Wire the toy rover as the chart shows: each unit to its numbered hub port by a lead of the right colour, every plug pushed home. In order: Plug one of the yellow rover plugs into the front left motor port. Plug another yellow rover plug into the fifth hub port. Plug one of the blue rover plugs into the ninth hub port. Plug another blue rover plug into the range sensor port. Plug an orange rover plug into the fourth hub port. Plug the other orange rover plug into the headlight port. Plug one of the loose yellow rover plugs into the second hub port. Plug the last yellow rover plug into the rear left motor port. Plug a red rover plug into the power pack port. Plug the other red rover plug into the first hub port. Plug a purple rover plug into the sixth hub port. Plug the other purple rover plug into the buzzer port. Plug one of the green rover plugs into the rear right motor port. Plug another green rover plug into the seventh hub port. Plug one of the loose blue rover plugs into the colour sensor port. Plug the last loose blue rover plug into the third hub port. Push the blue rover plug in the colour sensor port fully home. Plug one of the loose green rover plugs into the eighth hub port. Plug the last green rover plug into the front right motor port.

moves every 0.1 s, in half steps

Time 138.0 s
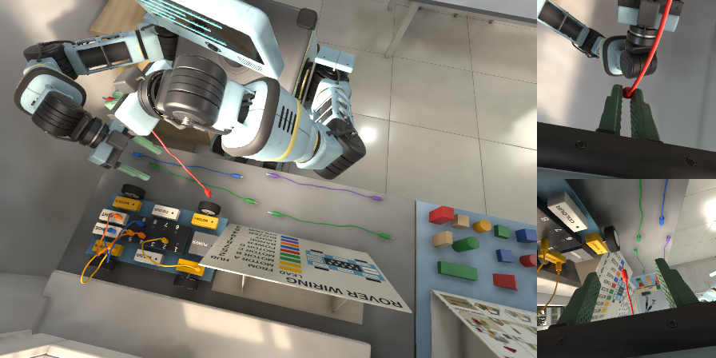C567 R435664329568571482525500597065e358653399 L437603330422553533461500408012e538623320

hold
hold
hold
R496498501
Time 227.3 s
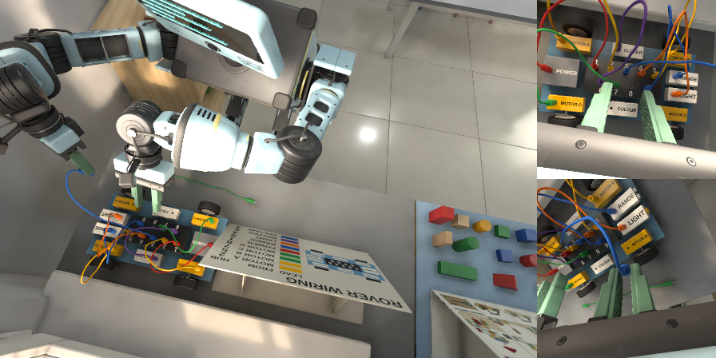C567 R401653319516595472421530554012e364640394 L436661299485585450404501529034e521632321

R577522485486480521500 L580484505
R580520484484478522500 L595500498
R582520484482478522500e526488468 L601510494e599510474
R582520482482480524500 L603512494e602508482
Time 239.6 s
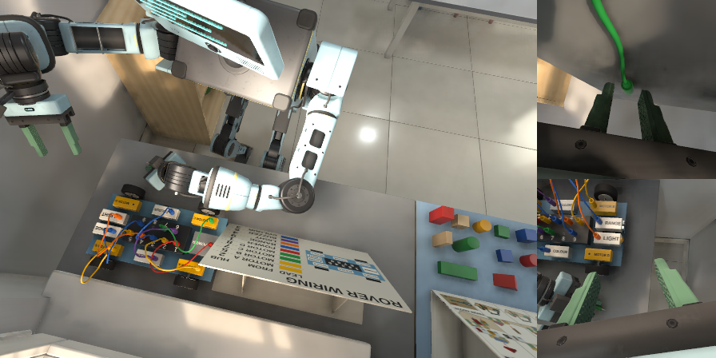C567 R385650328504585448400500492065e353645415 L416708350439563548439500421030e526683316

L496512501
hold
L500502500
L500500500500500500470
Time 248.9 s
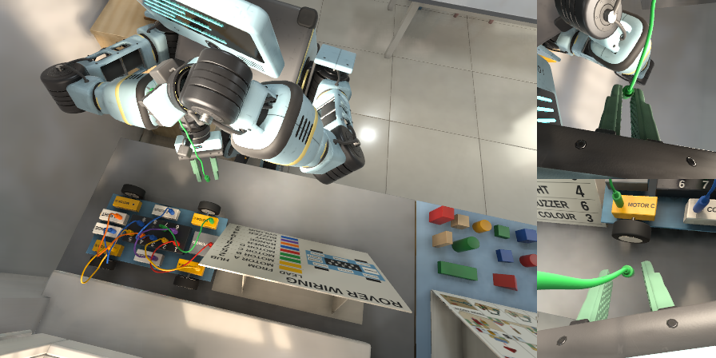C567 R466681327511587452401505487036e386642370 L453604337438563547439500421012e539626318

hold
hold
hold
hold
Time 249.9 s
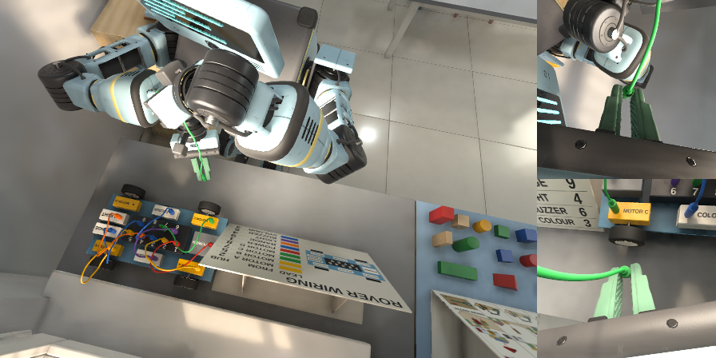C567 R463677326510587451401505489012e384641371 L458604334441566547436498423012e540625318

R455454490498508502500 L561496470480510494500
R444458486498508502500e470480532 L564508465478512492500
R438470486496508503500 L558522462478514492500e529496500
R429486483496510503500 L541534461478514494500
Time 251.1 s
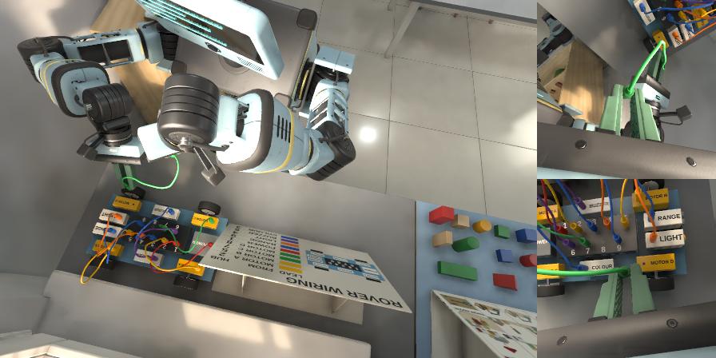C567 R417670315496584446400501509012e364643392 L456624317463591521415477452012e534625320

R458530482496508501500 L475564485478512494500
R478546484498506500500 L491580485478512494500
R491556487 L504588489478512494500
R498554492 L513588493478512494500e532540477
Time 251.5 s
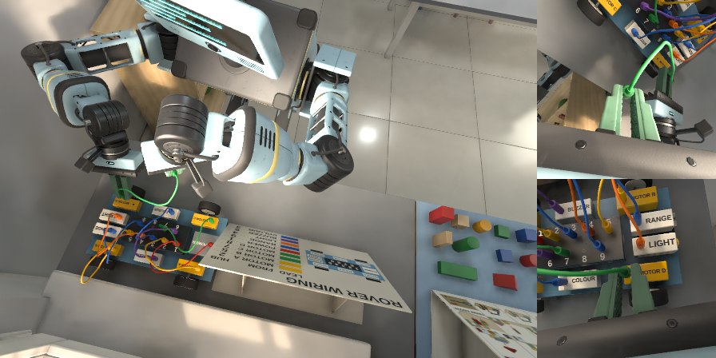C567 R413680312494583445401501513012e361649394 L455643314469595509410474464012e535632316

R501544496 L516576497480512494500e533532483
R502530500 L512552500487508494500
R500516500 L506530501491506498500
R500506500 L504514501
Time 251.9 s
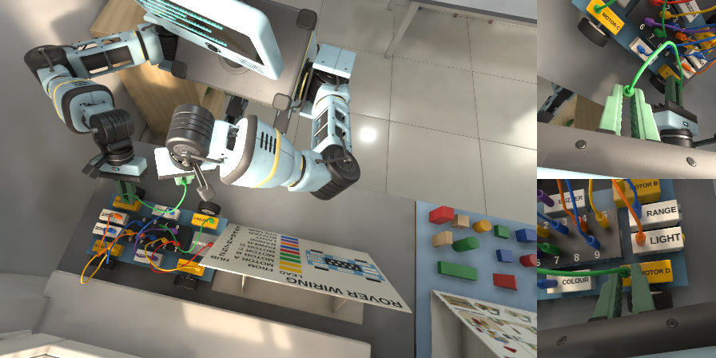C567 R413686311494583445401501513012e361652394 L457652314472596501408474472012e540637314

L502504502
hold
hold
R498504500
R498508502
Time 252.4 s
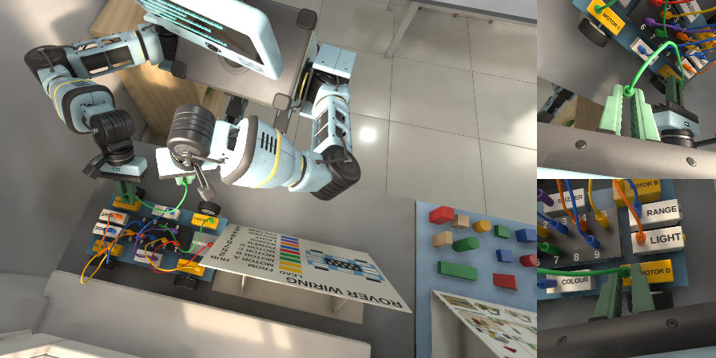C567 R413686311494583445401501513012e361652394 L458653314472596501408474472012e540638313

R498512502
R498514500
R500514498
R502512500
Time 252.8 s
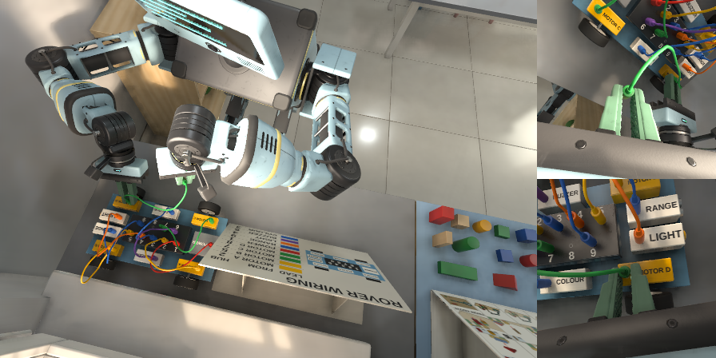C567 R413689312494583445401501513012e360654394 L458653314472596501408474472012e540638313

R500510500
hold
hold
R500502498
R500504498
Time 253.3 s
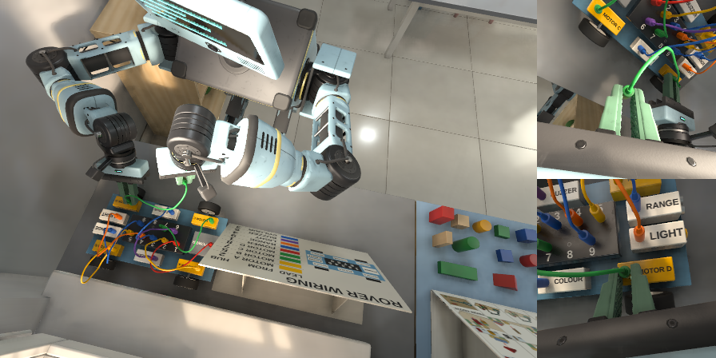C567 R413690312494583445401501513012e360654394 L458653314472596501408474472012e540638313

R500510498
R500516500
R500522498
R500526498
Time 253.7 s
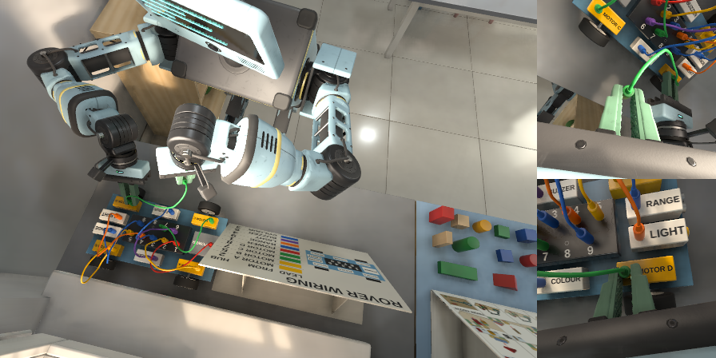C567 R413691312493583444401501513012e360655394 L458653314472596501408473472012e540638314

R500522498
hold
hold
R500512498e500494500
R500504498504500499514
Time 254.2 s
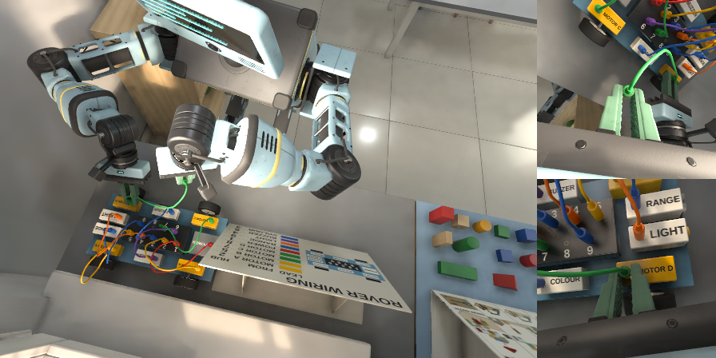C567 R413692312493583444401501513012e360655395 L458653314472596501408473472012e540638313

R500502498502500500507
R500496500
R499486506 L494494499493502497500
R500474512 L487488494487506496500
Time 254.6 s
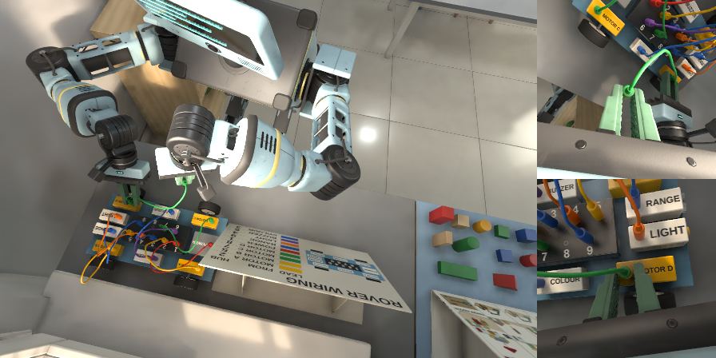C567 R413692312494583445401501513019e360654395 L457653314472596501408474473012e539637314

R502454522 L476482492478512494500
R502434530502500500540 L469478490472516491500
R496422540500500500540 L465476489469518490500
R485422546500500500538 L465478489470518492500
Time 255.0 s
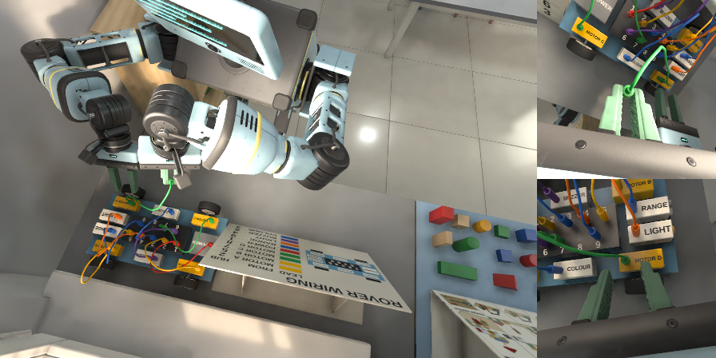C567 R413678318494583445401501513041e359649398 L451648311478596484403476489012e531630318

R459436549 L461484489468518492500
R437454551e474488574 L459490488468518492500
R423464552e473496583 L455496488468518492500
R421466552e477504582 L457498488470518492500
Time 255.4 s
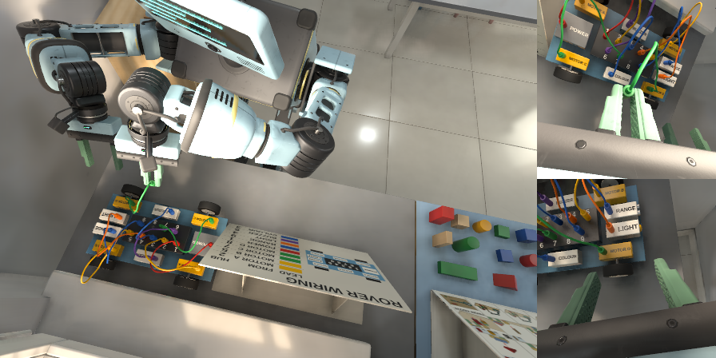C567 R400666330494583445401501513065e354646413 L442645309481591464402482508012e523626323

R433474544 L457498486470518492500
R451482532 L458500486468518492500
R474492515 L469514486470516492500
R493498504 L480528483474514493500
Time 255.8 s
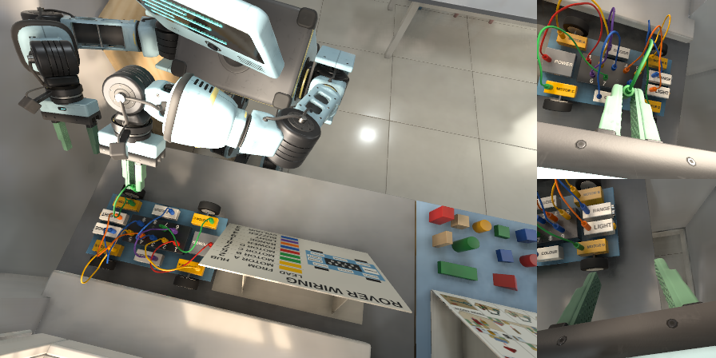C567 R389662337494583445401501512065e351647424 L433646305481582447403493524012e517624326

R500500500 L488550480483510495500
L492570479491506498500e505530483
L493580477e505532483
L493582475
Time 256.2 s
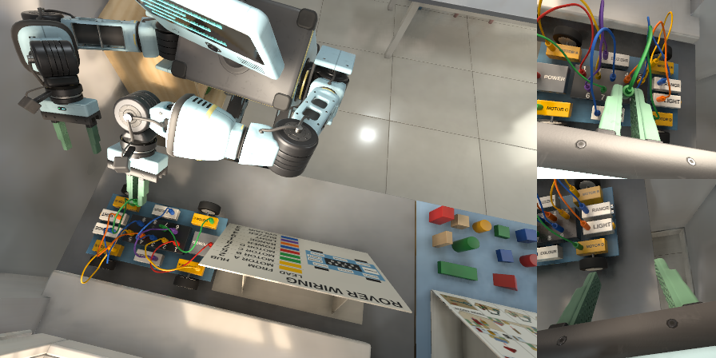C567 R389662337494583445401501513065e351648424 L431660301480578441404498529012e517630323

L493582477
L492582479
L493576485
L496568493e498528492
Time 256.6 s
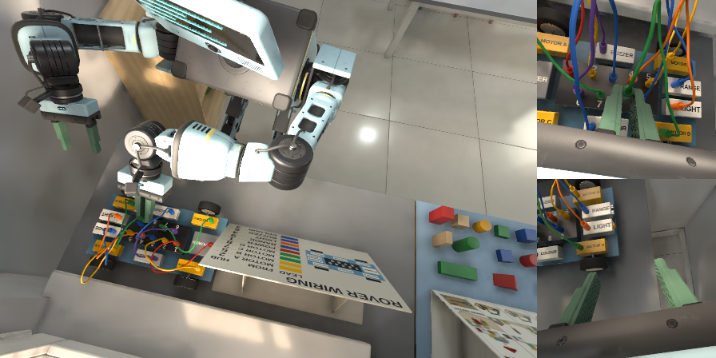C567 R389662337494583445401501513065e351648424 L430676296480578441404498529012e517640320

L499546496e501520494
R500500500 L500524498e501514496
Re500496502 L500512500e500508498
Le500500500
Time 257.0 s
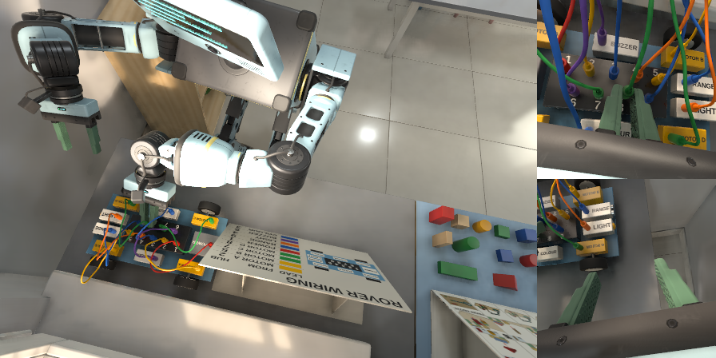C567 R389662337494583445401501513065e351648424 L429685295480578441404498529012e517643319

L500500502
hold
hold
L502506500
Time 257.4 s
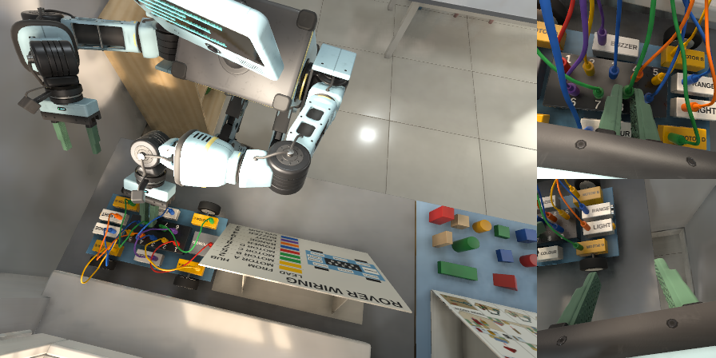C567 R389662337494583445401501513065e351648424 L429685296480578441404498529012e517643319

L502514498
L502516498
L500516498
L500520500
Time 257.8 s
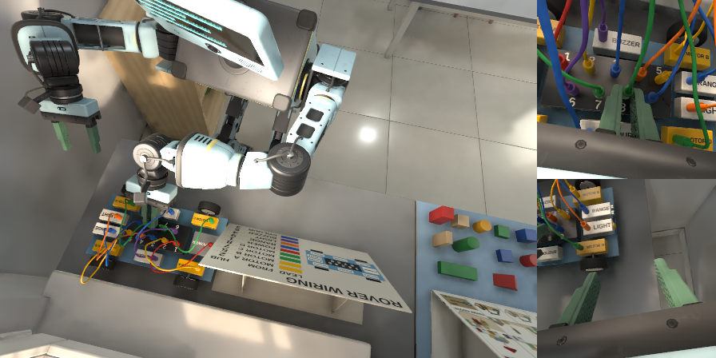C567 R389662337494583445401501513065e351648424 L429688295480578441404498529012e517645318

L500524500
L500532498
L500530498
L500526498
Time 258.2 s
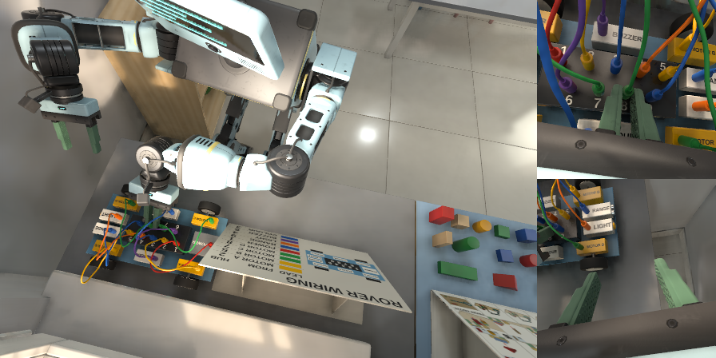C567 R389661337494583445401501513065e351648424 L429691296480577440404498529012e517647318

hold
hold
L500512498e500500500
L500504498504500497514e500494502
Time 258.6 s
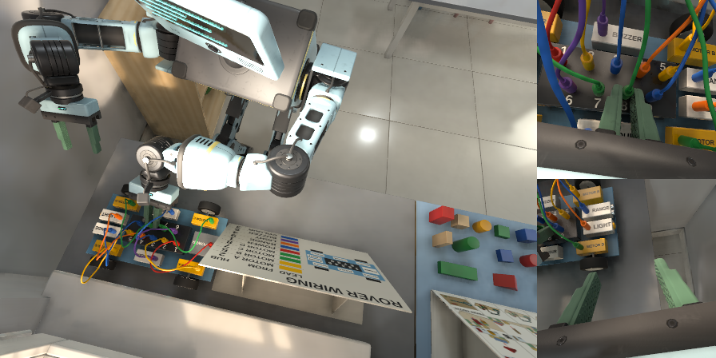C567 R389662337494583445401501513065e351648424 L429691296480577440404498529012e517647318

L500502498504500499508e500494502
Le500500500
hold
R500496502500500500515 L500498500
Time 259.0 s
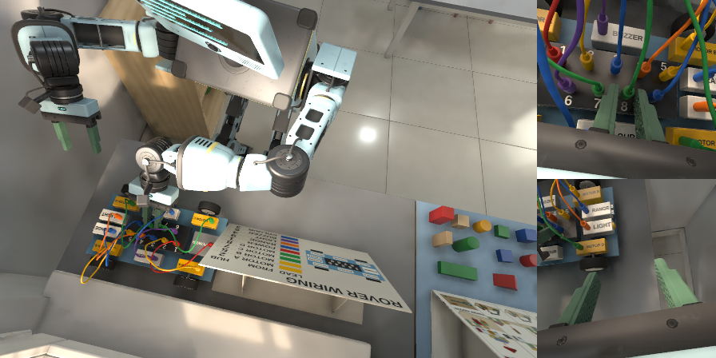C567 R389662337494583445401501513065e351647424 L429692295480578441404497529020e517646318

R504480507 L503488504
R507464517 L506476511
R509456523 L508450521
R506458521 L510428529
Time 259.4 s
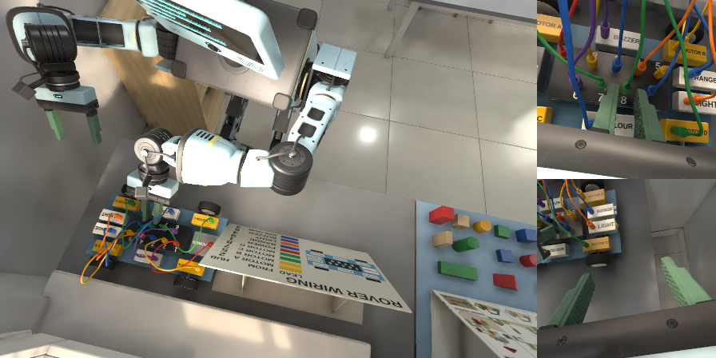C567 R390655340494583445401501513080e352645424 L430685298480578441404497529020e518643318

R503474514 L511414537e505448513
L514408542500500498540e503442518
L518406541500500498540e507446517
L526412538500500500540e515452513
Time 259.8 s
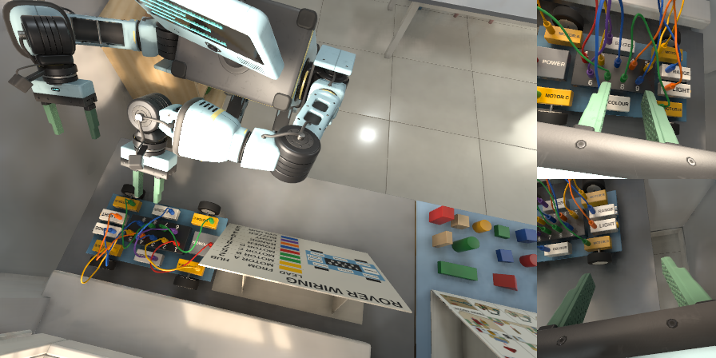C567 R390651342494583445401501513080e352644424 L434663308480578441404498529045e519632322

R502500500 L550434525500500500540e539462501
L576460514500500500528e562480486
L595474504e584486479
L602482502
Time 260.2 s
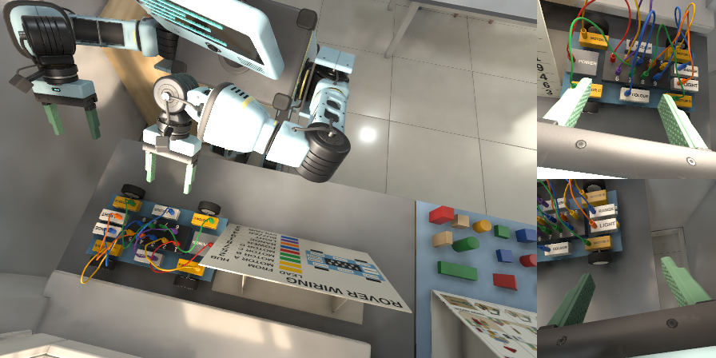C567 R391651342494583445401501513080e352644424 L452654311480578440404497529080e532626320

L604484502
L600488503
L576492501
L547496499
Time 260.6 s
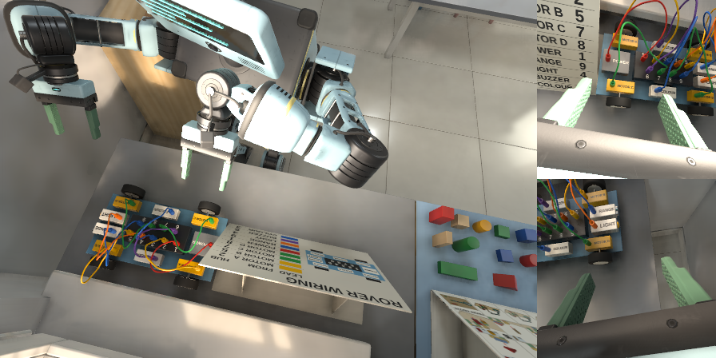C567 R391651342494583445401501513080e352644424 L470651312479578440404497529080e551626317

L520500498
L506502499
hold
hold
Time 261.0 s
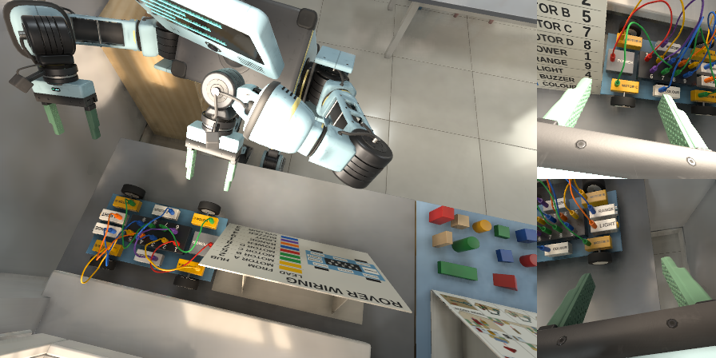C567 R391652342494583445401501513080e352644424 L472651311480578441404498529080e553627317

hold
hold
hold
hold
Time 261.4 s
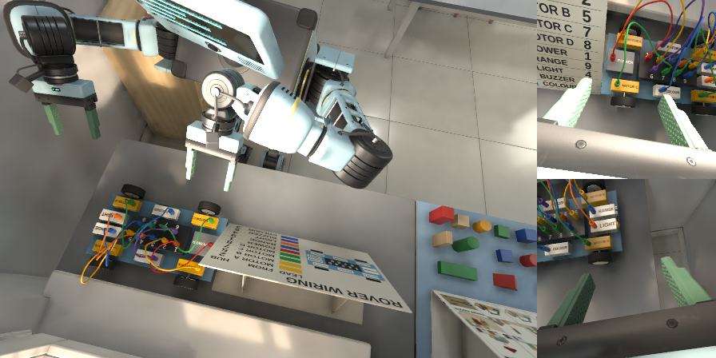C567 R391652342494583445401501513080e352644424 L472651311480578441404498529080e553627317

done
